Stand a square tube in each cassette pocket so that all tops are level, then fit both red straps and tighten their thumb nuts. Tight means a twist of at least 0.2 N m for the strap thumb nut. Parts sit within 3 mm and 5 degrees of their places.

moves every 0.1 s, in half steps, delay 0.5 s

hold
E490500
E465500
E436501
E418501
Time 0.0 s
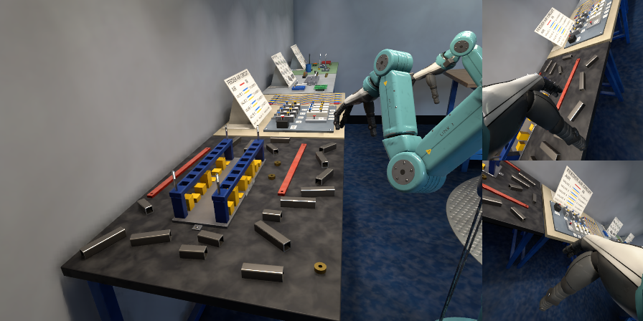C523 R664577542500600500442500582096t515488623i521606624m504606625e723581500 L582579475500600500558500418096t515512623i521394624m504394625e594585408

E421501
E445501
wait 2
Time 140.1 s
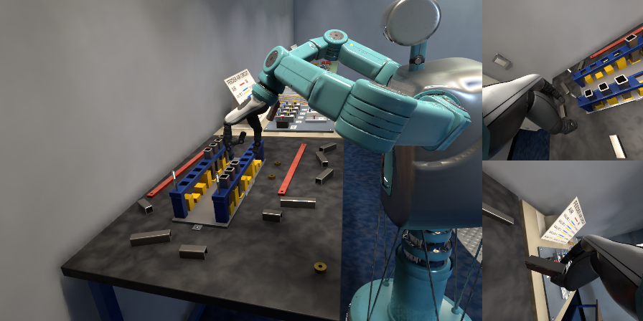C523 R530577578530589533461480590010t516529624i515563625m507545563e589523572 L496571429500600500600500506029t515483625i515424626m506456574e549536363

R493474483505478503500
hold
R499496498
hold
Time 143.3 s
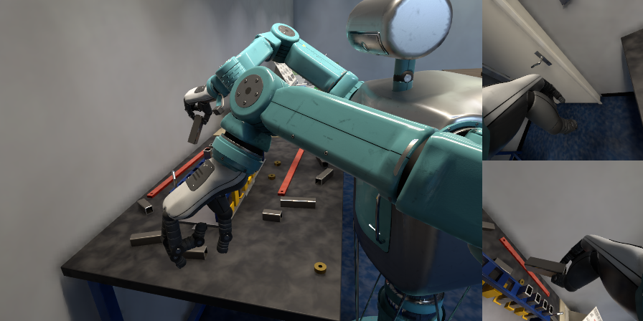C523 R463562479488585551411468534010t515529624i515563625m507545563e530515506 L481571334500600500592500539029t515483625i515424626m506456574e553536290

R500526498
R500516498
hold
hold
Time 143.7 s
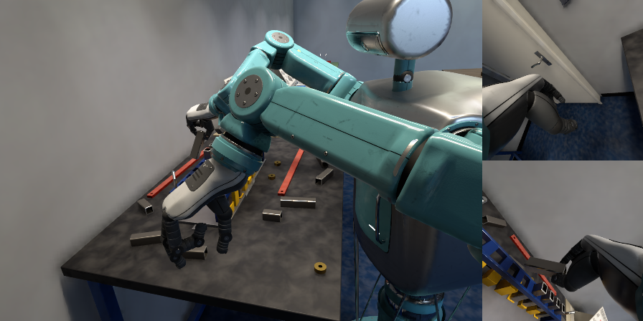C523 R462576477488585551411468533010t515529624i515563625m507545563e526519505 L481571334500600500592500539029t515483625i515424626m506456574e553536290

hold
R502512502500498500500
R502522502502496500500
R502522502
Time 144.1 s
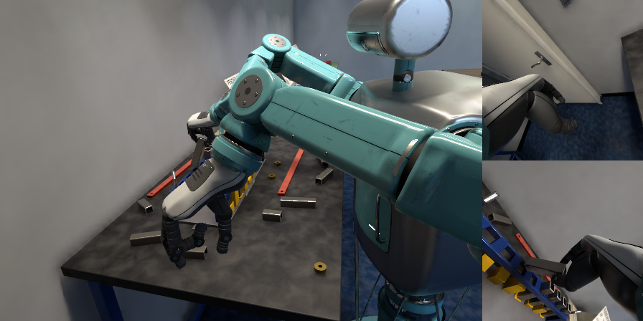C523 R462580476488585551411468533010t515529624i515563625m507545563e524522504 L481571334500600500592500539029t515483625i515424626m506456574e553536290

R500514500
R502508500500500502500
R506502502
R512500506
R512500506502500498500
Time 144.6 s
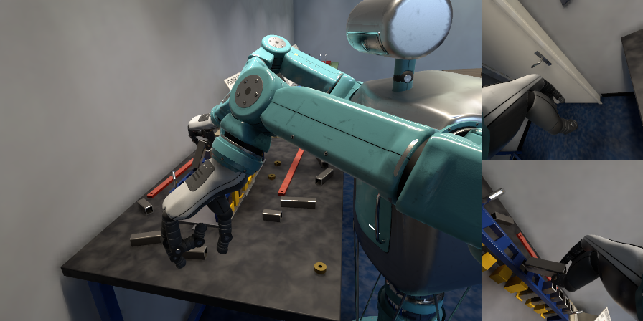C523 R463583477487585551411468531010t515529624i515563625m507545563e523523505 L481571334500600500592500539029t515483625i515424626m506456574e553536290

R500498498507500486500
R486498489513500472500
R477498483517500467500
R475500483517500465500
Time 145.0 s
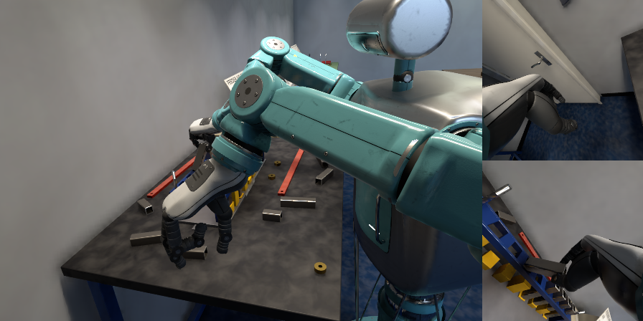C523 R463585477486585551411467531010t515529624i515563625m507545563e523524505 L481571334500600500592500539029t515483625i515424626m506456574e553536290

R475502485517500465500
R474506487515500467500
R480508489511500476500
R488508494507500486500
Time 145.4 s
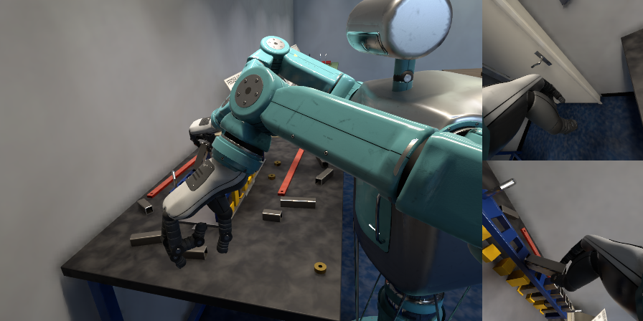C523 R463585477494583556408474529010t517529624i515563625m507545563e522523503 L481571334500600500592500539029t515483625i515424626m506456574e553536290

R494506498t501531488
R496506498502500498500
hold
hold
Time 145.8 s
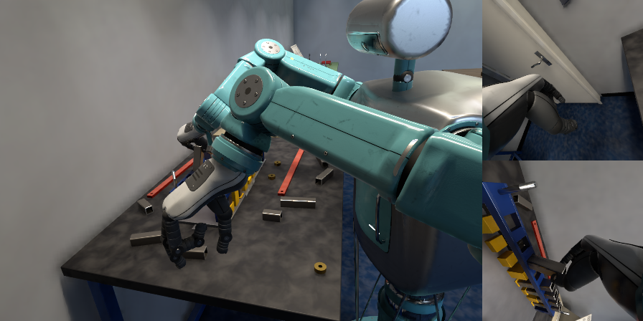C523 R459585474514574565404494528010t517529624i515563625m507545563e517525491 L481571334500600500592500539029t515483625i515424626m506456574e553536290

hold
hold
hold
R498512498
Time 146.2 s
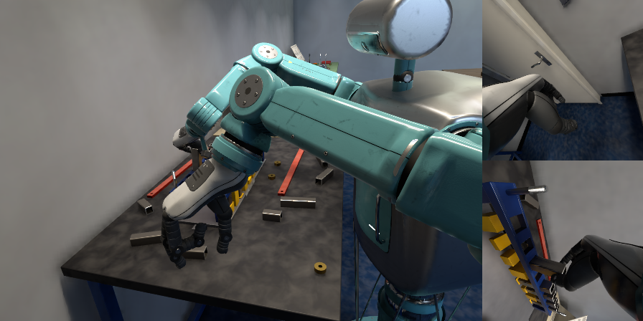C523 R457586474519571568404500528010t516529624i515563625m507545563e515527487 L481571334500600500592500539029t515483625i515424626m506456574e553536290

R496526498
R496540498
R498544500t501524492i504478492
R500540500t500508498i501492498
R502532500t500499500i500501500
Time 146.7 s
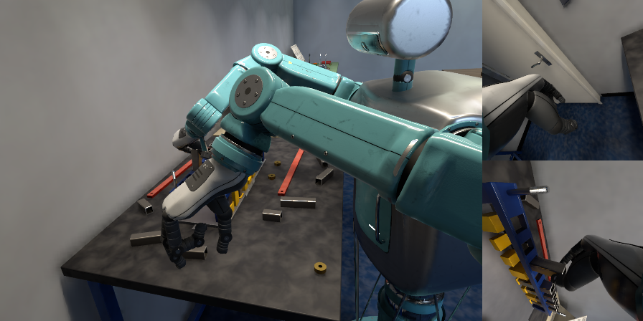C523 R457587473519571568404499528010t516529624i515563625m507545563e515527487 L481571334500600500592500539029t515483625i515424626m506456574e553536290

R500518498i500501500
Rt500498500i500501500
Rt501498500i500501500
Rt501494500i500505500m500500502
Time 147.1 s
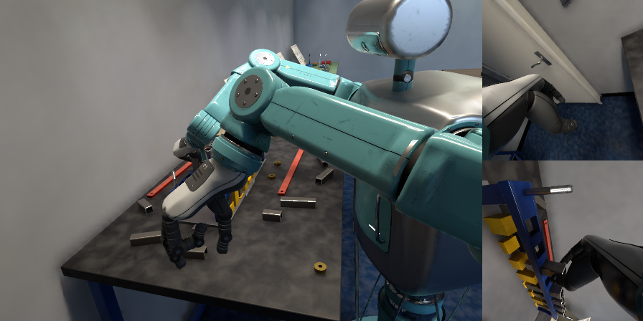C523 R456594473519571568404500528010t516529624i515563625m507545563e513531486 L481571334500600500592500539029t515483625i515424626m506456574e553536290

R502500502t500490500i500512500m500499506
Ri500510500
R500500500t499495500i500505500m499500506
R500496500m499500506
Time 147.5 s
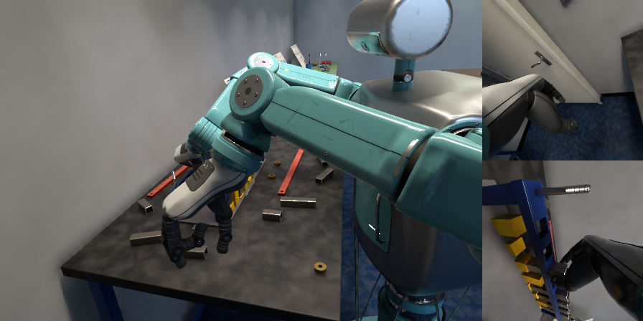C523 R456598473519571568404499528014t515527624i515566625m507545563e512533486 L481571334500600500592500539029t515483625i515424626m506456574e553536290

R498478502496500502500
R498456506490500502500
R496448512480500503500m500500501
R491452522470500505500
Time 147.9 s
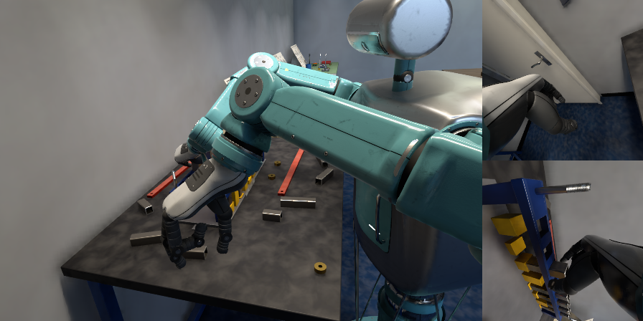C523 R456598473519571568404499528028t516518624i515577625m507544568e512533486 L481571334500600500592500539029t515483625i515424626m506456574e553536290

R485466533464500505500
R480484541462500505500
R478502545462500505500t500501500
R480516543462500505500
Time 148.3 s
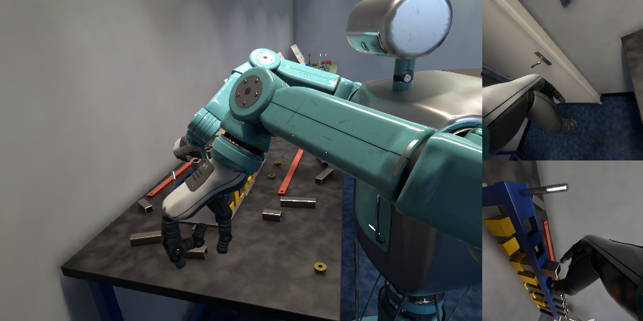C523 R456592474518574564404500528029t515517624i515577625m506544573e514531488 L481571334500600500592500539029t515483625i515424626m506456574e553536290

R482526541460500505500
R483530539460500503500
R483532539462498503500
R483532537462498503500
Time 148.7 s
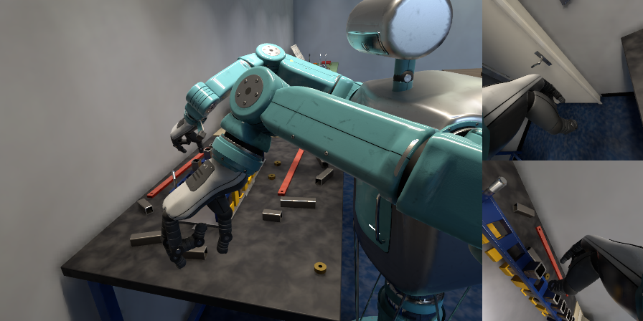C523 R453587479516587546404503527029t515517624i515577625m506544574e519528501 L481571334500600500592500539029t515483625i515424626m506456574e553536290

R485532537462498503500
R485532537462498503500
R485534537462496503500
R483536535462496503500
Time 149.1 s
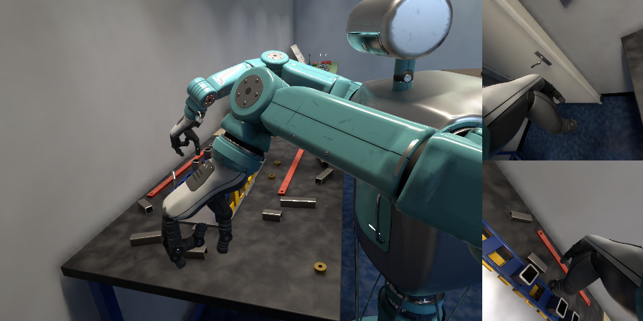C523 R449592487514597520404508526028t515517624i515577625m506544574e524534515 L481571334500600500592500539029t515483625i515424626m506456574e553536290

R483538533462496503500
R485538533462496503500
R489534530468498503500
R491528522474498503500
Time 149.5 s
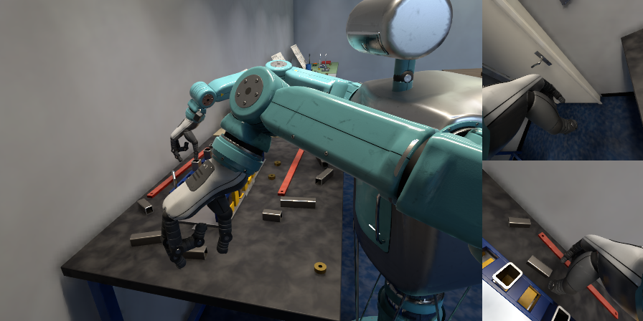C523 R445600494512599490403514520028t515517624i515577625m506544574e529542524 L481571334500600500592500539029t515483625i515424626m506456574e553536290

R496518512
R498510504494498502500
R498504500498500500500
hold
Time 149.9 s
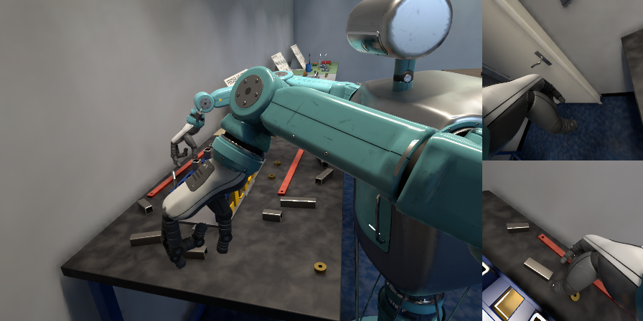C523 R442606499512594467402517514028t515517624i515577625m506544574e531552529 L481571334500600500592500539029t515483625i515424626m506456574e553536290

hold
hold
hold
R500508488t500502500i500498500
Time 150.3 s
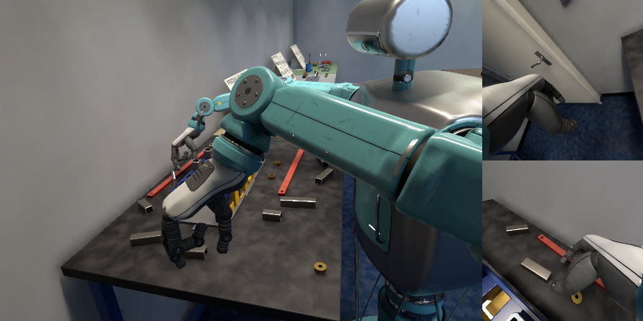C523 R441610502511589456402517510028t515517624i515577625m506544574e531557529 L481571334500600500592500539029t515483625i515424626m506456574e553536290

R501520476t500506499i500494499m500500499e500500498
R503534470500502500500t500502500i500498500m500500501e498504498
R501540470t500506499i501495499m500500499e496508496
R503542476t500499500i500501500m500500501e496512496
R503536484t500503500i500496500m501500500e496510496
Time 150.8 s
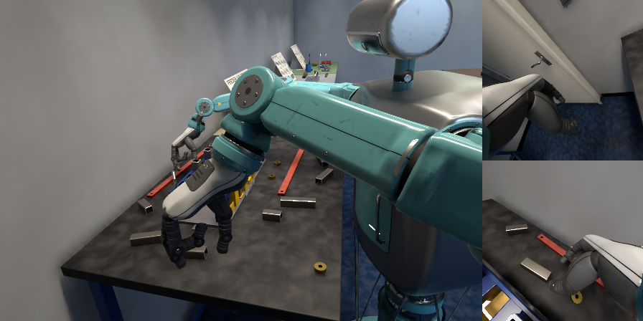C523 R441611502511589456402518510028t515517624i515576625m506544574e531557529 L481571334500600500592500539029t515483625i515424626m506456574e553536290

R500520494t499500501i499500501m500500501
R500508498t500502500i500498500
Rt500499500i500501500
Rt500502500i500497500
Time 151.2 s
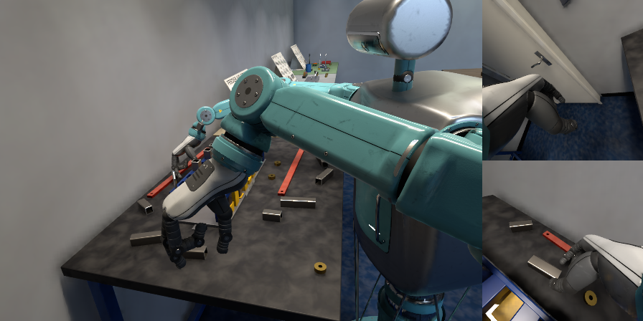C523 R441617497511589456402518511022t515521624i515573625m506543574e530558528 L481571334500600500592500539029t515483625i515424626m506456574e553536290

Rt500504500i500496500
hold
Rt500504500i500495500
Rt500504500
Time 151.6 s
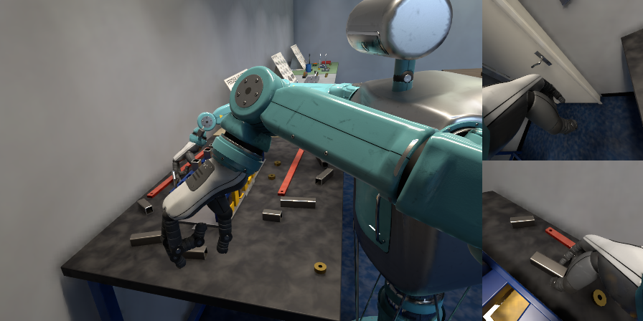C523 R441622495511589455402518511019t515523624i515571625m506543574e529559528 L481571334500600500592500539029t515483625i515424626m506456574e553536290

Rt500501500i500496500
Rt500502499i500497499
Rt501507498i501493498m500500498
Rt501512497i502489497m500500497
Rt501512497m500500497
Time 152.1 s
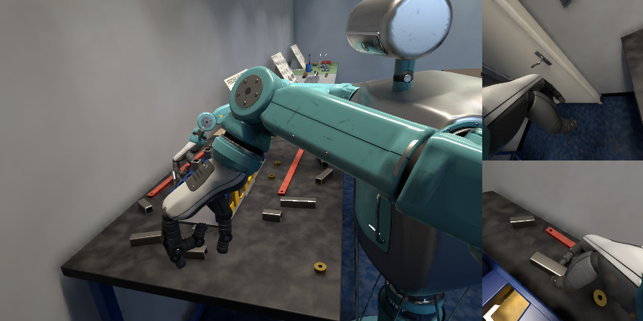C523 R441622495511589455402518511014t515527624i516567625m506543574e529559528 L481571334500600500592500539029t515483625i515424626m506456574e553536290

Ri501488497m500500497
Rm500500497
Rm500500497
Rt501512497m500500497
hold
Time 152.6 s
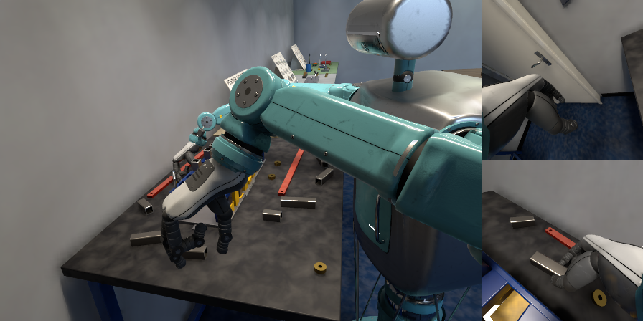C523 R441622495511589455402518511011t516528624i516565625m506543572e529559528 L481571334500600500592500539029t515483625i515424626m506456574e553536290

Rm500500497
hold
Rm500500497
hold
